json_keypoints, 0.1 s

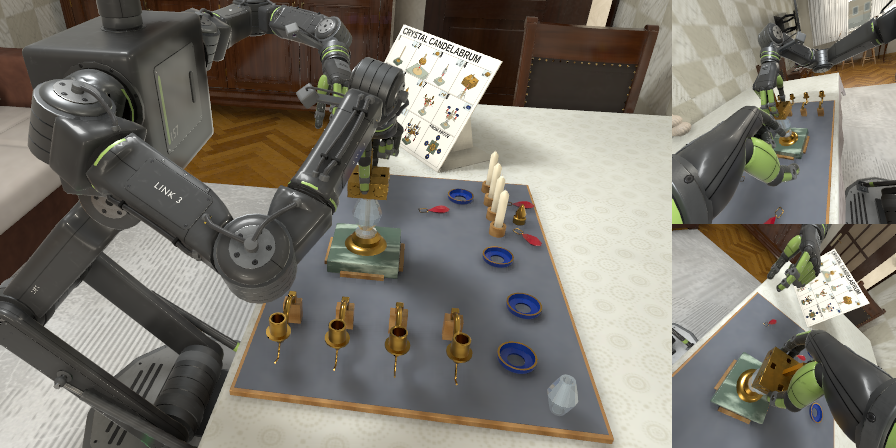R 423 -3 186, 0 1 -100, 1 100 1, 61, tips 15 9 124, 24 85 125, 6 85 126, -10 43 56, -22 42 51. L 324 173 208, -17 -50 -85, -54 77 -34, 32, tips 15 -15 124, 15 -79 126, 7 -44 74, -10 -41 66, -21 -39 60. Base. Camera 475 -827 616, -11 83 -54, 99 13 1
{"right": {"points": [423.2, -3.7, 305.6, 423.2, -43.3, 185.3, 423.7, 38.0, 186.0], "thumb": [15.2, 9.0, 124.5], "index": [24.3, 85.2, 125.3], "middle": [6.2, 85.3, 125.7], "ring": [-10.1, 43.1, 55.9], "little": [-21.9, 41.7, 50.6]}, "left": {"points": [344.4, 232.9, 309.7, 310.2, 193.2, 198.6, 338.0, 153.3, 216.4], "thumb": [14.5, -14.6, 124.2], "index": [14.8, -79.0, 125.6], "middle": [6.7, -43.9, 74.0], "ring": [-9.8, -40.6, 65.6], "little": [-21.1, -39.1, 59.6]}, "base": [0.0, 0.0, 0.000]}

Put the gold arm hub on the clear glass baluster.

{"right": {"points": [422.3, -3.9, 302.4, 422.4, -36.3, 182.1, 422.7, 30.6, 182.6], "thumb": [18.1, 53.3, 112.5], "index": [21.7, 62.2, 122.2], "middle": [5.6, 61.3, 120.1], "ring": [-10.2, 43.3, 55.8], "little": [-21.6, 41.7, 50.5]}, "left": {"points": [344.1, 233.0, 309.8, 310.0, 193.4, 198.7, 337.8, 153.5, 216.4], "thumb": [14.6, -15.2, 124.2], "index": [14.8, -79.2, 125.6], "middle": [6.6, -44.0, 73.6], "ring": [-9.8, -40.7, 64.9], "little": [-21.1, -39.2, 59.1]}, "base": [0.0, 0.1, 0.000]}
